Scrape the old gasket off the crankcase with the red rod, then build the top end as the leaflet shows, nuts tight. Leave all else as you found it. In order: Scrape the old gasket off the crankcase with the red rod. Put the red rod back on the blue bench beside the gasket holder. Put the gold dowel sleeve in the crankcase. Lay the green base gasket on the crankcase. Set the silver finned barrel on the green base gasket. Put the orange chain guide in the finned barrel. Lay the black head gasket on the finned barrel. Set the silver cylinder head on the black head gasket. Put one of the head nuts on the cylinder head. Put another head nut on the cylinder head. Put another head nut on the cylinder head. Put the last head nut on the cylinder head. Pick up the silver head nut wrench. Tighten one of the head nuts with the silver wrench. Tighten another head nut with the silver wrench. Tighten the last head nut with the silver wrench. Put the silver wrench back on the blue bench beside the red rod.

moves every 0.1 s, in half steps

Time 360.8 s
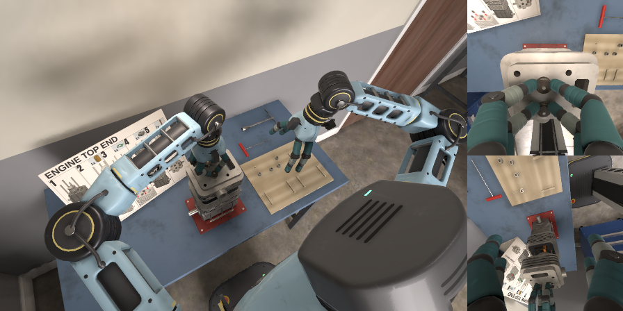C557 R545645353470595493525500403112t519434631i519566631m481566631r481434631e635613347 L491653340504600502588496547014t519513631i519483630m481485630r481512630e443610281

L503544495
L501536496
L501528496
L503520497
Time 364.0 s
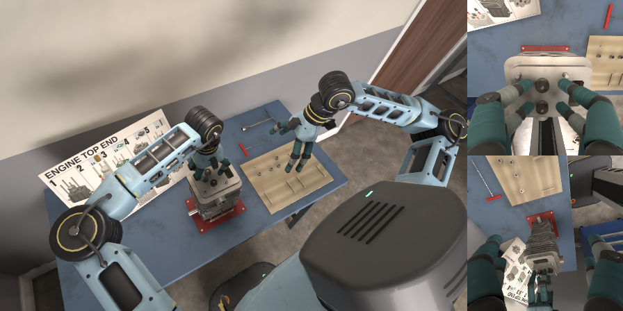C557 R546645353470595493525500403112t519434631i519566631m481566631r481434631e635613347 L490662342504600503588495548034t519525631i519475631m481475631r481525631e442614281

hold
hold
L499494496
L504484491498502499500
L505472489
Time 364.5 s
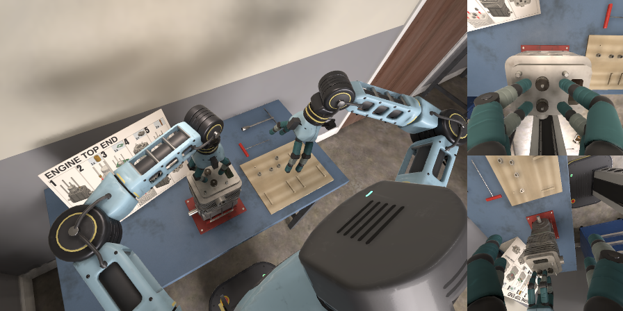C557 R546645353470595493525500403112t519434631i519566631m481566631r481434631e635613347 L491661341504600502588495548036t519526631i519474631m481474631r481526631e442614281

L503460488
L500460492
L500470494
hold
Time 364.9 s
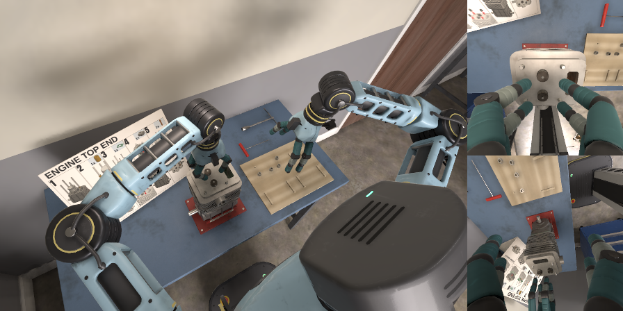C557 R546645353470595493525500403112t519434631i519566631m481566631r481434631e635613347 L491655340504600502588496547036t519526631i519474631m481474631r481526631e442612281

hold
hold
hold
R496526507507482496500t500502501i500498501m500498501r500502501 L470496482
R493558519517460492500t500506502i500491503m500491503r500509503 L438490467i500499500m500499500r500501500
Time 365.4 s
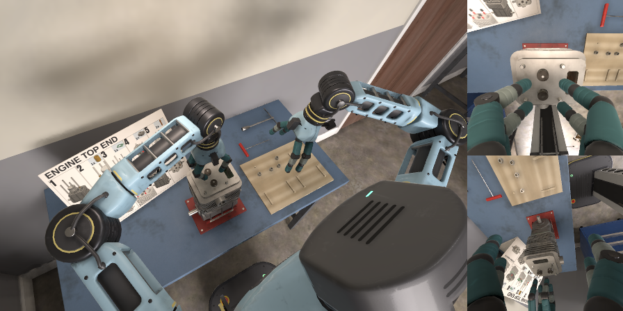C557 R546646353470595493526501404112t519434631i519566631m481566631r481434631e635613347 L490655340504600502588496547036t519526631i519474631m481474631r481526631e442611281

R490592530526438486500t500504500i500495500m500495500r500505500 L404486448500498500500
R487612540533422484500t500509499i500491499m500491499r500509499 L385482435498492499500t500506500i500494500m500494500r500506500
R488626546536414480500t500508498i500492498m500492498r500508498 L384484429497472495500
R489632549539408479500t500510499i500491499m500491499r500509499 L394488429494450490500m500495500
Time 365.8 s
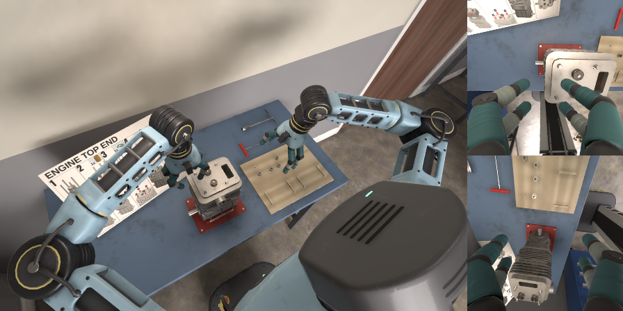C557 R544663360480598498562511422097t519444631i519557632m481557632r481443632e630617351 L473652331505600502585495552043t519530631i519470631m481471631r481529631e432613267

R489638551540408480500t500511500i500489500m500489500r500511500e463532523 L415496437493426486500t500510500i500490500m500490500r500510500
R491642551540406480500t500504501i500495501m500495501r500505501e463532521 L430502444490410483500t500505500i500494500m500494500r500506500
R488642553540406481500t500510501i500484501m500484501r500516501 L441508449489400480500t500514500i500485500m500485500r500515500
R488640553540406481500t500509500i500492500m500492500r500508500 L444510452489396480500t500504500i500495500m500495500r500505500
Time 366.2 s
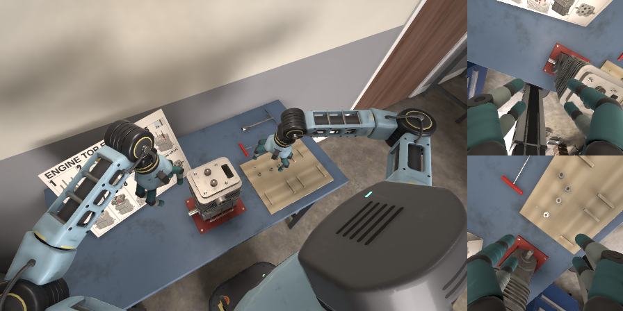C557 R542686369489599511594514468079t519452632i519547632m481547632r481453632e624623355 L461652321514599502552491585060t519538631i519462631m481463631r481537631e426615252

R487638548540408481500t500510499i500491499m500491499r500509499 L444508452489396479500t500515500i500485500m500485500r500515500
R488632545540412481500t500510499i500491499m500491499r500509499 L444508454489396479500t500505500i500494500m500494500r500506500e489506415
R491614535535426486500t500504499i500497499m500497499r500503499 L446508455489396479500t500516500i500484500m500483500r500517500e494506414
R495590528526442488500t500507499i500489499m500489499r500511499 L450508456490402481500t500505500i500494500m500493500r500507500e498512421
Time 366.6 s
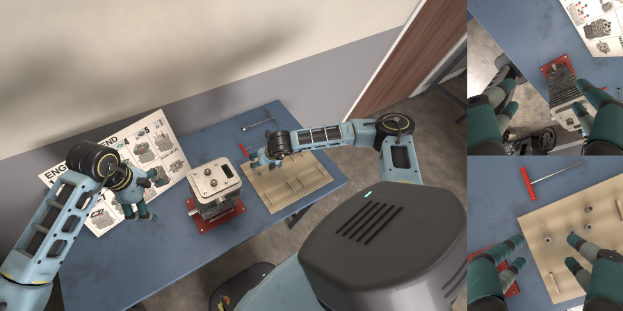C557 R539708377490596527598505519055t519465631i519536631m481536631r481464631e618630357 L452654313523597508494493600083t519550632i519451632m481451631r481549631e424617237

R498556516516462494500t500504500i500496500m500496500r500504500 L458506462492416483500t500515500i500484500m500484500r500516500e501512432
R500526508t500504500i500495500m500495500r500505500 L466504471493436488500t500511499i500488499m500488499r500512499
Rt500508499i500489498m500489498r500511498 L480502482496462493500
Rt500501500i500499500m500499500r500501500
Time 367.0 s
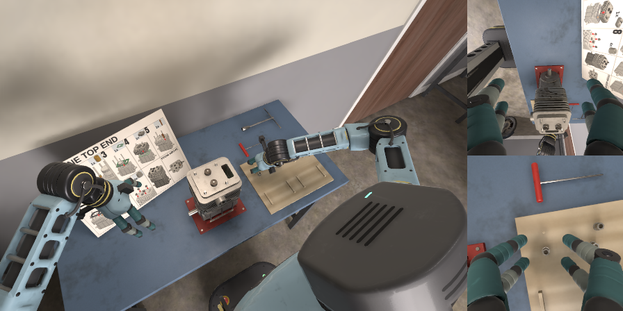C557 R539715379488594531594501535044t519470631i519530631m481530631r481470631e616632357 L447655308526595515454499589112t519565631i519436631m481436631r481564631e424619227

R502500501502500501500 Li500498500r500502500
R502500501t500497501 L501500498500498500500m500499500
hold
hold
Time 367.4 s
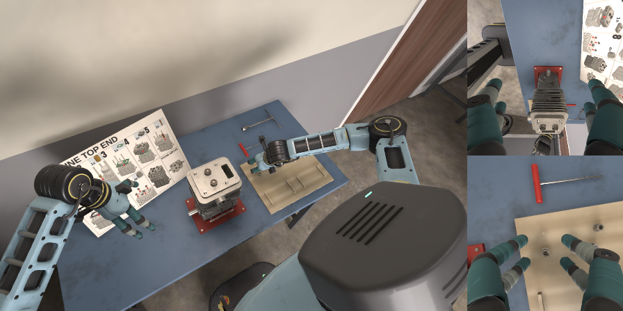C557 R539715380488594532594500535044t519469631i519530631m481530631r481470631e616632357 L446655308526595515452499588112t519566631i519434631m481434631r481566631e424619226

R499516502t500505500i500495500m500495500r500505500
R498534506t500511500i500490500m500489500r500511500
R498544508t500503499i500495499m500495499r500505499e478512505
R497542505t500509497i500486496m500486496r500514496e482510504
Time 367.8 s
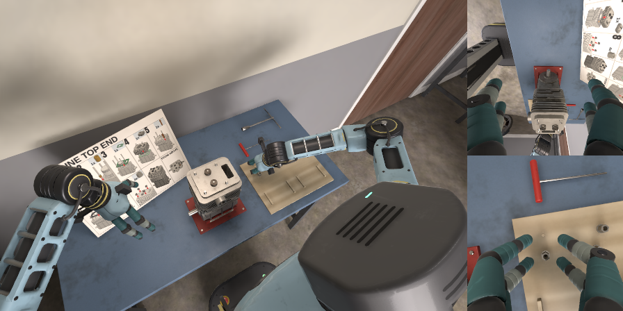C557 R539719380488594532594500535031t519477631i519524631m481523631r481477631e614634357 L446655308526595515452499588112t519566631i519434631m481434631r481566631e424619226

R498536501t500501500i500498500m500498500r500502500
R498530499t500509498i500489497m500489497r500512497
R500520500t500501502i500501502m500501502r500499502
Rt500503500i500494499m500494499r500506499
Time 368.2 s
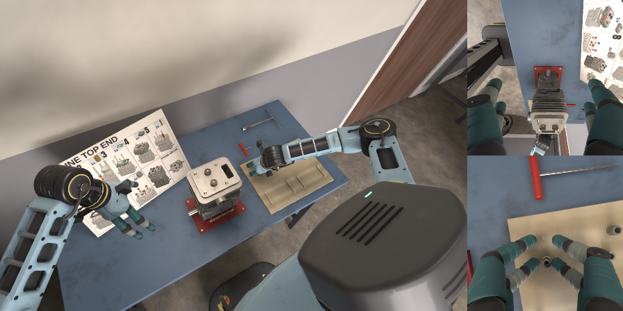C557 R538725381488594532594500535018t519482629i519516629m481516629r481485629e612635358 L446655308526595515452499588112t519566631i519434631m481434631r481566631e424619226

Rt500509497i500485495m500485495r500514495
Rt500499500i500503501m500503501r500497501
Rt500497501
Rm500509503r500492503
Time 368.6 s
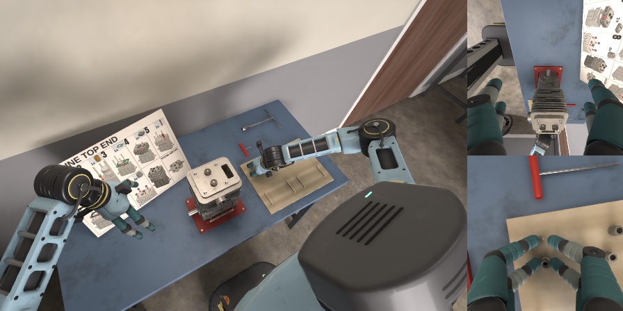C557 R538725381488594532594500535015t519483630i519514629m481516630r481484630e612636358 L446655308526595515452499588112t519566631i519434631m481434631r481566631e424619226

Ri500506502m500505502
R501498496m500502501r500498501
R500500494
R500500494
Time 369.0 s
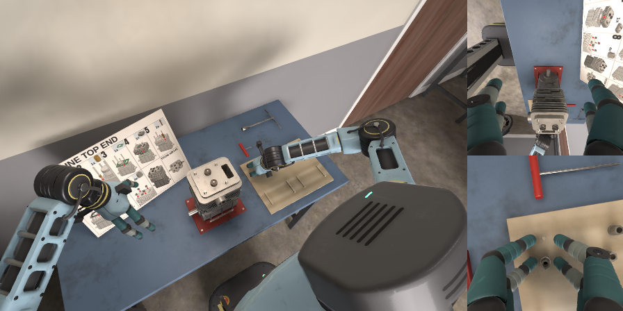C557 R538725381488594532594500535023t519480631i519519631m481520631r481481631e612636358 L446655308526595515452499588112t519566631i519434631m481434631r481566631e424619226

hold
hold
Rt500504501i500495500m500494500r500505500
R501500498
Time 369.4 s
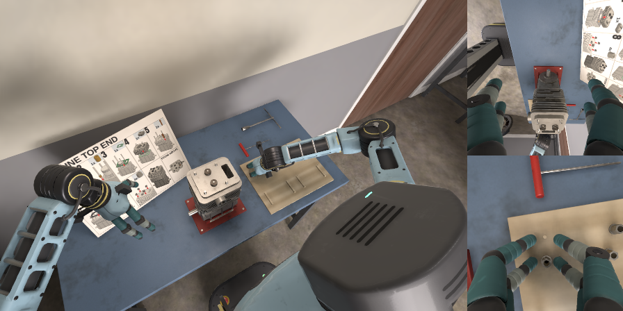C557 R538725380488594532594500535020t519482631i519518631m481518631r481482631e612636358 L446655308526595515452499588112t519566631i519434631m481434631r481566631e424619226

Rt500504500i500495500r500506500
Rt500506500i500495500m500494500r500506500
Rt500506500i500495500m500494500r500506500
Ri500495500m500494500r500506500
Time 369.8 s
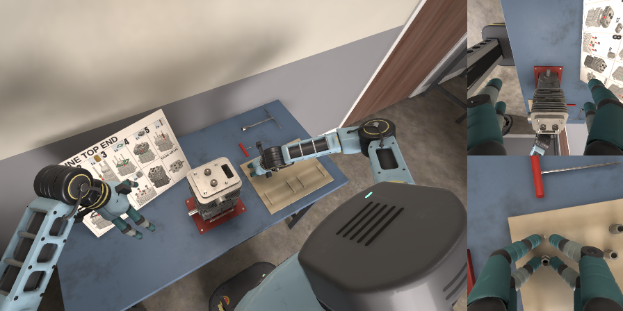C557 R538725380488594532594500535008t519488631i519512631m481514632r481487632e611636358 L446655308526595515452499588112t519566631i519434631m481434631r481566631e424619226

Rt500506499i500495500m500499499r500501499
Rt500506500i500495500
Rt500506500i500495500
Rt500502500i500497500m500498499r500502499
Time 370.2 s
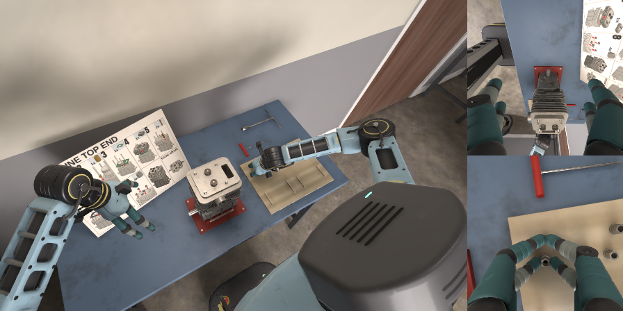C557 R538725380488594532594500535000t519494632i519508632m481514631r481487631e611636358 L446655308526595515452499588112t519566631i519434631m481434631r481566631e424619226

Rt500502498i500495498m500493498r500507498
Rt500505497i500491495m500488496r500512496
Rt500507496i500488493m500485494r500515494 L502498499
Ri500489494
hold
R501486498
R499464498
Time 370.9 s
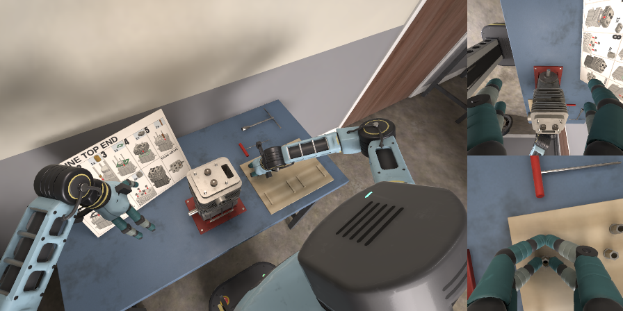C557 R538725380488594532594500535000t519495630i519506630m481513631r481488631e612636358 L446655308526595515452499588112t519566631i519434631m481434631r481566631e424619226

R497432497
R495398495
R485374488500496500500
R469358477500494500500
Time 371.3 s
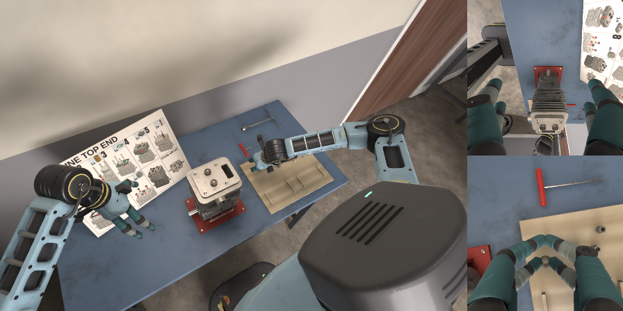C557 R536711379487594532594501535000t519495630i519506630m481512631r481488631e615630358 L446655308526595515452499588112t519566631i519434631m481434631r481566631e424619226

R451356467500492500500e481444510
R438360461500490500500e462440511
R430362459501488498500
R430362459501488498500
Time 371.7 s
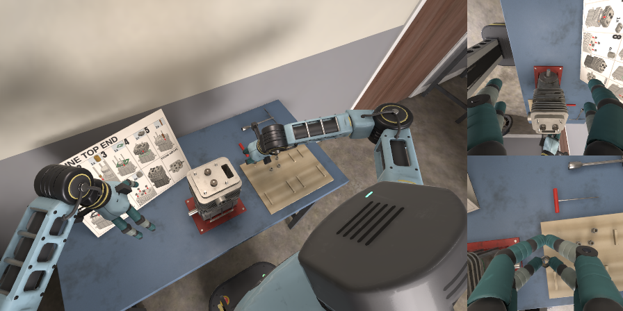C557 R527688374485594532592501540000t519495630i519506630m481512631r481488631e611621359 L446655308526595515452499588112t519566631i519434631m481434631r481566631e424619226

R431360457499488498500
R433360456498488499500
R428372452500490500500
R415392445500490500500
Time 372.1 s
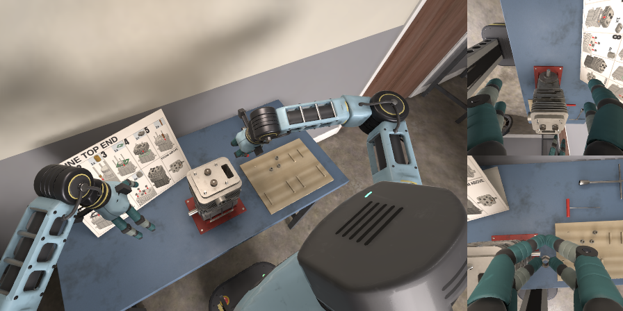C557 R516665367484594531589500546000t519495630i519506630m481512631r481488631e601612360 L446655308526595515452499588112t519566631i519434631m481434631r481566631e424619226

R398424438
R383458432
R374486428499498502500
R371504423
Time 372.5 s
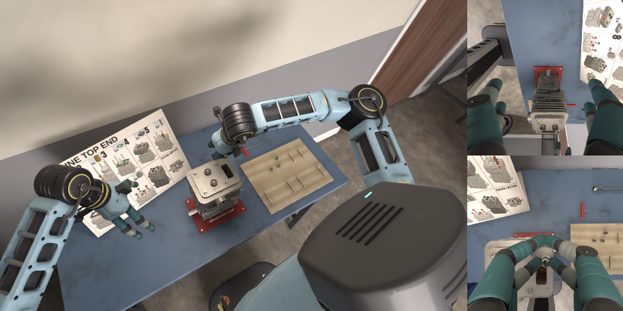C557 R497655356484594530587500549000t519495630i519506630m481512631r481488631e581606357 L446655308526595515452499588112t519566631i519434631m481434631r481566631e424619226

R383510424e375496455
R404510434
R435508450
R466504472
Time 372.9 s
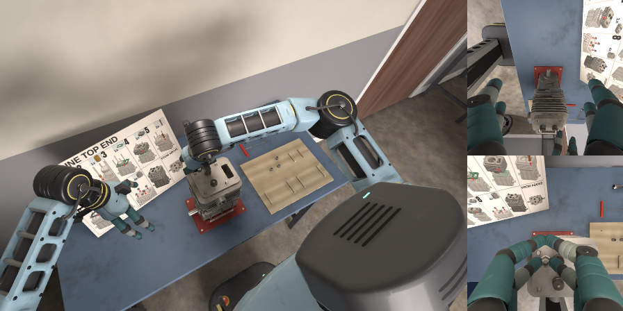C557 R480657345484594530587500549000t519495630i519506630m481512631r481488631e563606350 L446655308526595515452499588112t519566631i519434631m481434631r481566631e424619226

R488502489
hold
hold
hold
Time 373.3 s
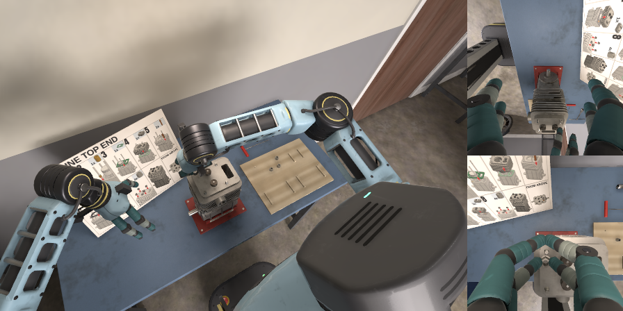C557 R478657344483594530587501549000t519495630i519506630m481512631r481488631e561606349 L446655308526595515452499588112t519566631i519434631m481434631r481566631e424619226

R500506506
R498512514
R500516515
R501516511
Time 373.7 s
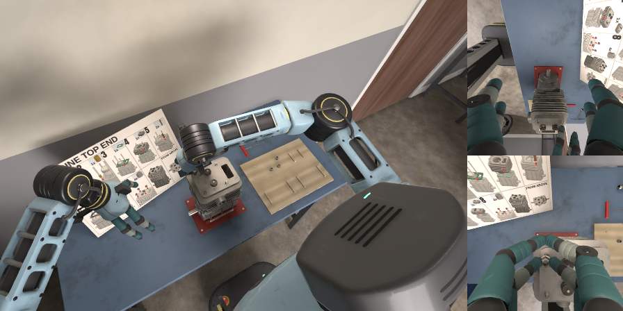C557 R477659345483594530587501549000t519495630i519506630m481512631r481488631e561607349 L446655308526595515452499588112t519566631i519434631m481434631r481566631e424619226

R503512505
hold
hold
hold
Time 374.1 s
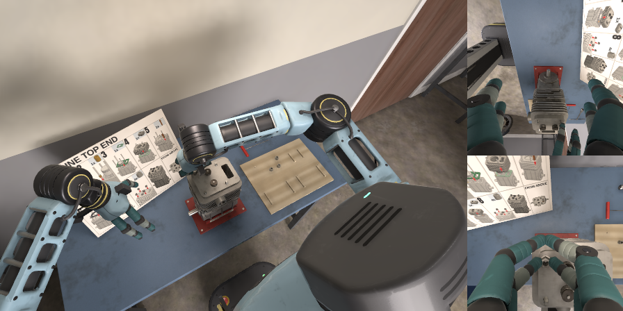C557 R477661346483594530587501549000t519495630i519506630m481512631r481488631e561608349 L446655308526595515452499588112t519566631i519434631m481434631r481566631e424619226

R504498499
hold
R504498501
R504500501
R504502501
R504504501
R504506501
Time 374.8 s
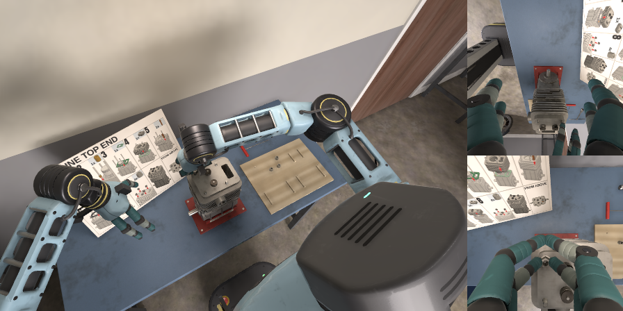C557 R477661347483594530587501549000t519495630i519506630m481512631r481488631e561608350 L446655308526595515452499588112t519566631i519434631m481434631r481566631e424619226

hold
R504506499
R504506499
R504506499
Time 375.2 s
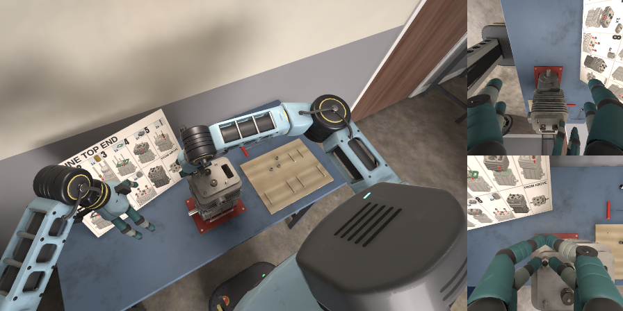C557 R477662346483594530587501549000t519495630i519506630m481512631r481488631e561608350 L446655308527595515452499588112t519566631i519434631m481434631r481566631e424619226

R504504501
R504498499
hold
hold
R504500501
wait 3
Rt500504498i500492496m500489496r500512495
Rt500496500i500502499m500497498r500504498
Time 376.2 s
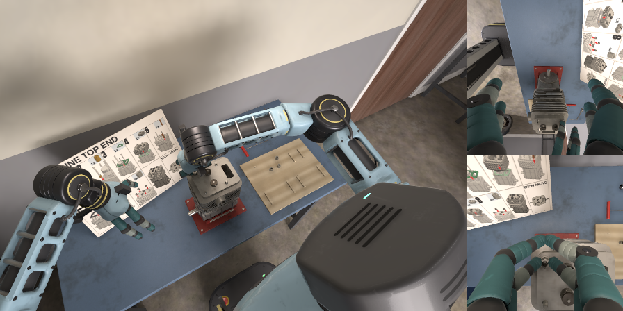C557 R477662346483594530587501549000t519494630i519506630m481512631r481488631e561609350 L446655308526595515452499588112t519566631i519434631m481434631r481566631e424619226

Rt500488501i500511501m500506500r500495500
Rt500486501i500514501m500508500r500493500
Rm500509501r500493500
Rm500506501
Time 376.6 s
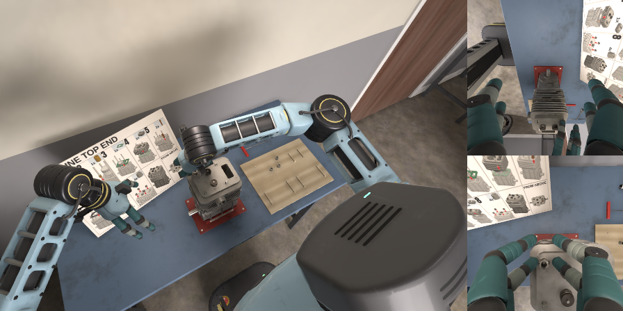C557 R477662347483594530587501549022t519481631i519518631m481519631r481481631e561609350 L446655308526595515452499588112t519566631i519434631m481434631r481566631e424619226

Rm500502500r500498500
Ri500501500
R503488497
R505474497
R504462499
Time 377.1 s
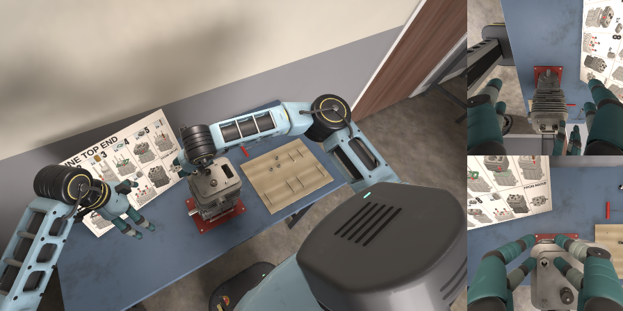C557 R477661347483594530587501549024t519480631i519520631m481520631r481480631e561608350 L446655308526595515452499588112t519566631i519434631m481434631r481566631e424619226

R502458499
R502466499
hold
hold
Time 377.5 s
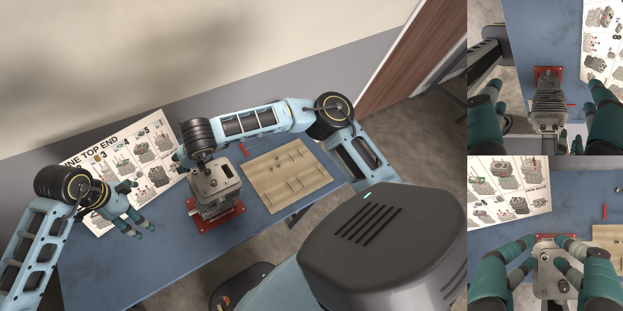C557 R477655346483594530587501549024t519480631i519520631m481520631r481480631e562606349 L446655308526595515452499588112t519566631i519434631m481434631r481566631e424619226

hold
hold
R535498515500494500500t500498500i500502500m500503500r500498500
R570496533500488500500t500494500i500506500m500506500r500494500
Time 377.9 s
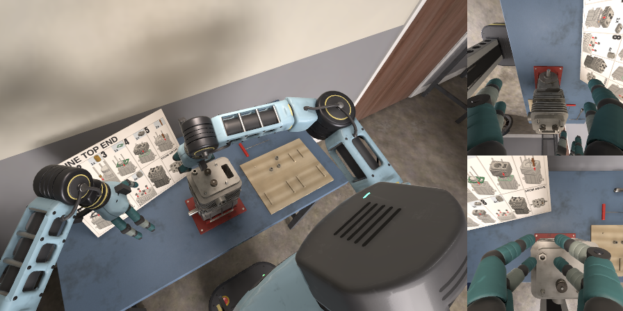C557 R480655348482594530586501550026t519479631i519521631m481521631r481479631e563606350 L446655308527595515452499588112t519566631i519434631m481434631r481566631e424619226

R609496551500482500500
R633496561500478500500t500495500i500505500m500505500r500495500
R647506571501476498500t500495500i500505500m500505500r500495500
R648520576499474498500t500495500i500505500m500505500r500495500
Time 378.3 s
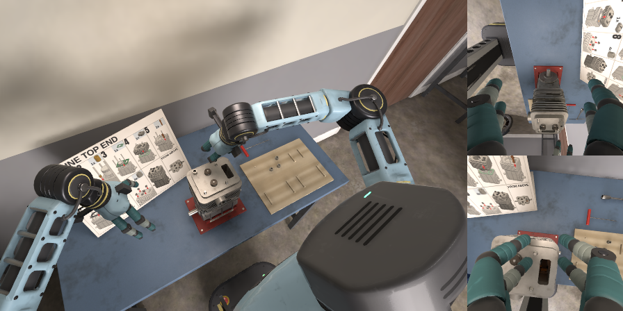C557 R500655358478594528579501561039t519472631i519527631m481527631r481473631e584607358 L446655308527595515452499588112t519566631i519434631m481434631r481566631e424619226

R639548571499474498500
R627576566499474498500
R613604558501476498500
R600620551501478498500
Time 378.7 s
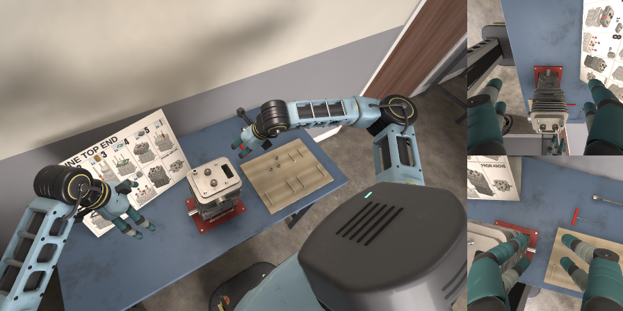C557 R520668369475594524570501572044t519469631i519530631m481530631r481470631e609615359 L446655308527595515452499588112t519566631i519434631m481434631r481566631e424619226

R592630543501480498500e590554478
R587632537501480498500e579546475
R585632537500480500500
R585630539500478500500
